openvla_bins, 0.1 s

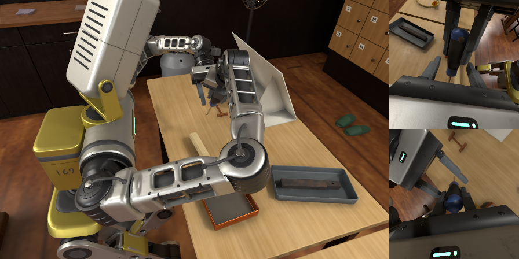R 72 -106 831, -15 30 94, 92 39 2, 33. L 65 -101 859, 22 96 -20, -96 18 -20, 62. Base. Camera 732, 1 -74 -67

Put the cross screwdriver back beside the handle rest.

128 128 128 128 128 128 54 128 128 128 128 128 128 144 128 128 128
